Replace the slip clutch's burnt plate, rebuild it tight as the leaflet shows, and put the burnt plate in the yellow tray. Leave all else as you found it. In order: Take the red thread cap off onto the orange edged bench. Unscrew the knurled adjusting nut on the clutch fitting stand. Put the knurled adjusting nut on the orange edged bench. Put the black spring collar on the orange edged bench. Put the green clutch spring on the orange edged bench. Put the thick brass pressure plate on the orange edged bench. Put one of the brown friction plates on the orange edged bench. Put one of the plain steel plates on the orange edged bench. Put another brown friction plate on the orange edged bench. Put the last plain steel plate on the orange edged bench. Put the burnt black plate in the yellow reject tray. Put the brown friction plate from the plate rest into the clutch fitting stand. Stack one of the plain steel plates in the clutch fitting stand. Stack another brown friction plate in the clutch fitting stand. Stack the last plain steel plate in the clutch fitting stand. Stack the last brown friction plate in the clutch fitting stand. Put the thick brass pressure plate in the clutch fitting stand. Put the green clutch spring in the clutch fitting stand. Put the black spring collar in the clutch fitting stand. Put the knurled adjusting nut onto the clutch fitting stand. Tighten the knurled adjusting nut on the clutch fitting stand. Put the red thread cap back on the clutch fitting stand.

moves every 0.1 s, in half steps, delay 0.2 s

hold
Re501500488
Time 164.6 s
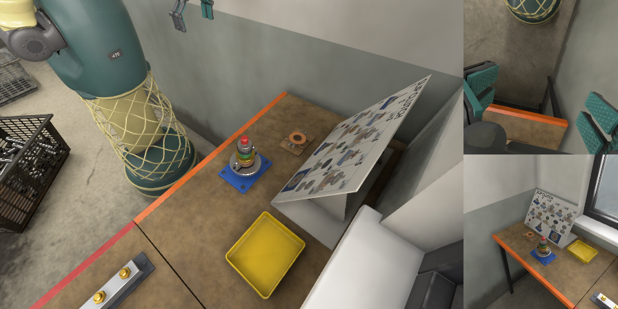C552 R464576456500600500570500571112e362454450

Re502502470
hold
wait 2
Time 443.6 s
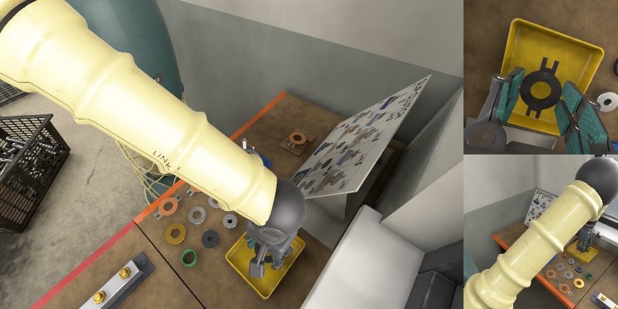C552 R512633283500600500426500568055e426497312

R502508502
R500512502
R500512502
R500510502
R500510502
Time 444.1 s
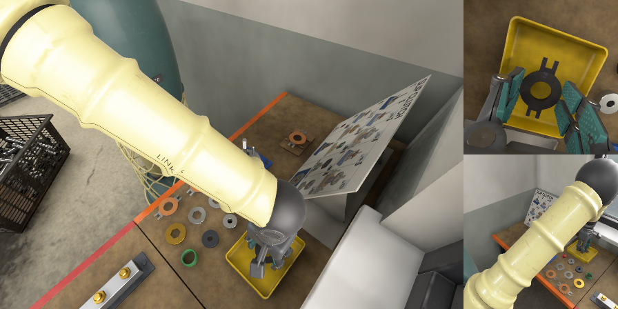C552 R513636283500600500426500568055e427498311

R500510500
R500510500
R500508500
R500508502
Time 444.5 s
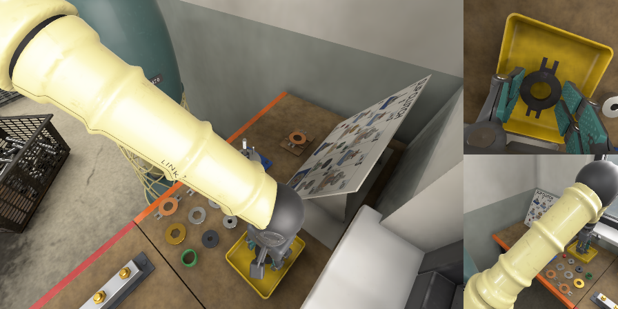C552 R513638283500600500426500568055e428499311

R500508502
R498506500
R500504500
R500504500
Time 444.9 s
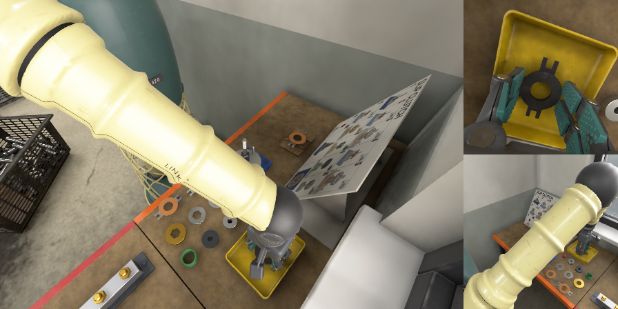C552 R513640283500600500426500568055e429500311

hold
R500502500
hold
R500502500
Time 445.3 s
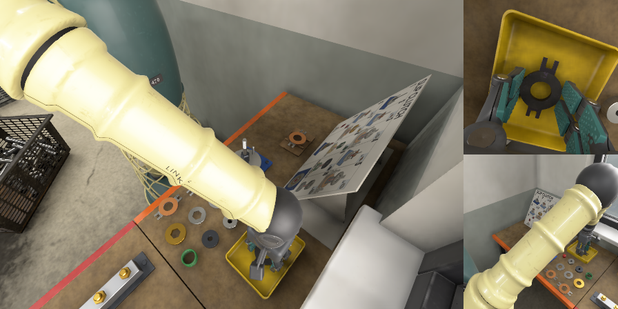C552 R513641283500600500426500568055e429501310

R500502502
hold
R498502502
hold
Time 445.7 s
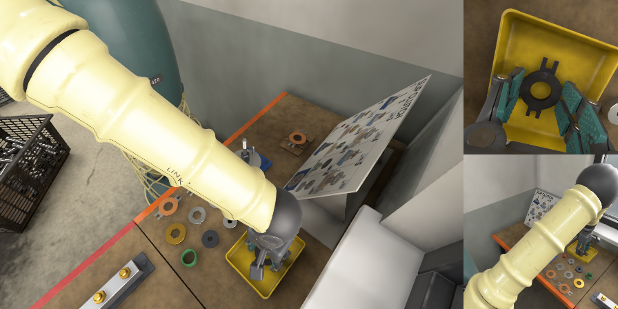C552 R513641283500600500426500568055e429501310

R500502502
hold
R500500500
hold
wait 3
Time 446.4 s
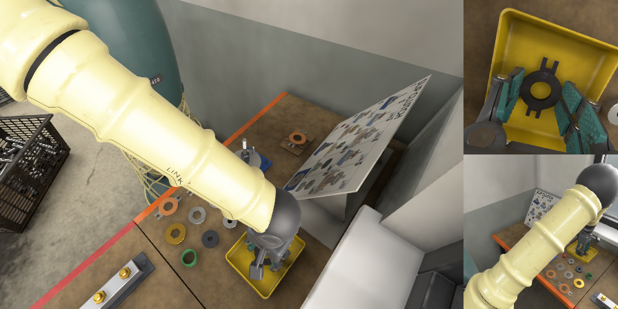C552 R512642283500600500426500568055e429501310

hold
R500500502500500500514
R500500502500500500509
hold
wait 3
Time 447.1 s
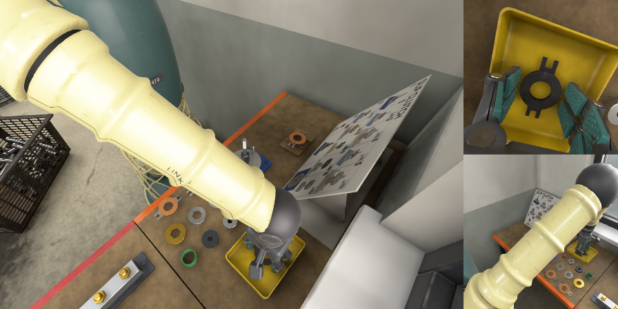C552 R512642283500600500426500568065e429501310

hold
R500496500
R502494500
R502496500
hold
R500500500
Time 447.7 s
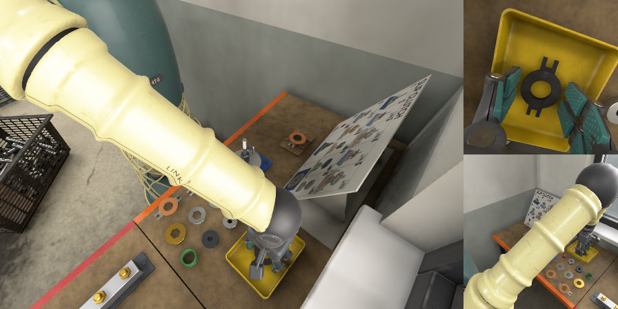C552 R512641283500600500426500568065e429501310

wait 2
R500492500
R502484498
R502470498
R502456498
R500448498
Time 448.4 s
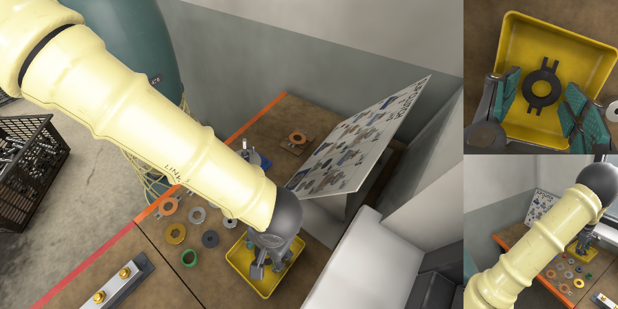C552 R513639283500600500426500568065e428500311

R500448500
R495450514
R490452531500500500504
R485452549
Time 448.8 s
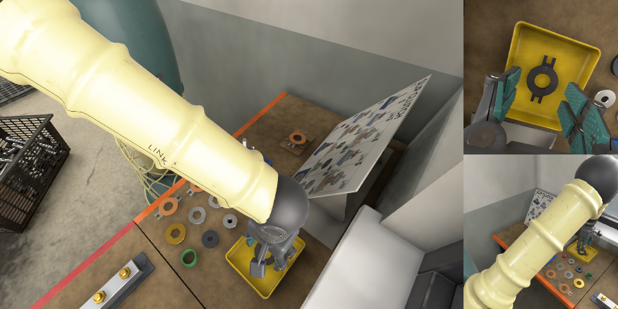C552 R513628283500600500426500568065e423493313

R484452563
R482454571
R478454573
R478452573
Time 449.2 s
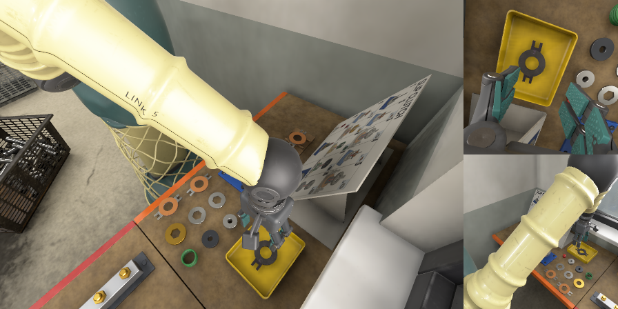C552 R510619292501600500426501568069e420485319

R480452575
R490460574
R502468570
R522480571
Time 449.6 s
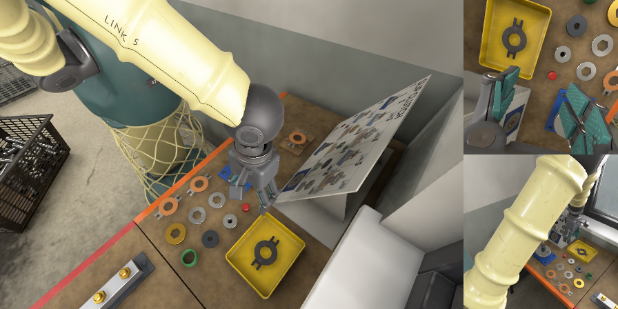C552 R505607310501600499426501568069e414472332

R542490575
R552498577
R554504575500500502504
R554506575
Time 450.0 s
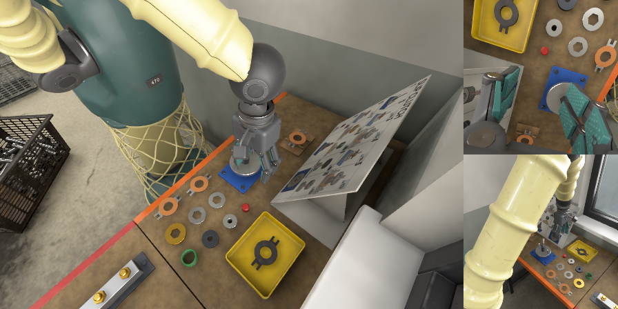C552 R511603326500600500426501568069e420470341

R554506573
R552508569502500498497
R554514567
R554518565
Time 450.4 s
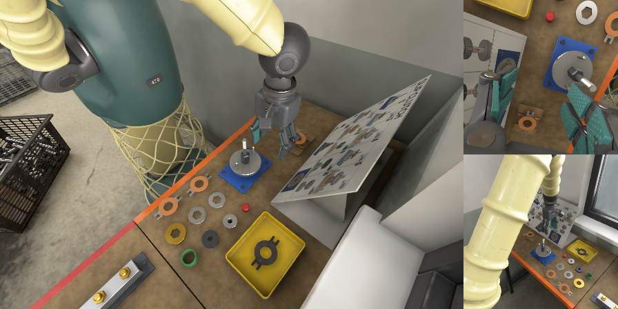C552 R521605341499600499426500568073e429471348

R554522563500498500500
R553528561
R551532561
R549534561
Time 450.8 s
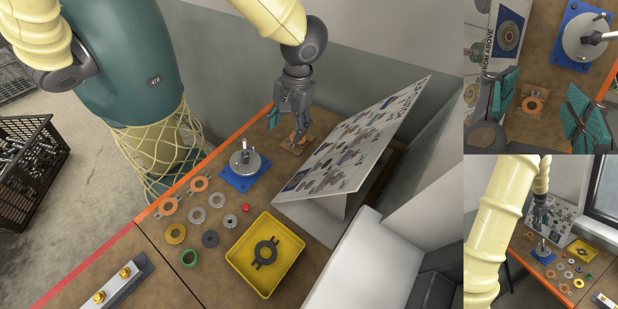C552 R535609357499600499426500567070e443477358

R545534561500498498500
R539534552e541532518
R532538540e535538492
R521538521
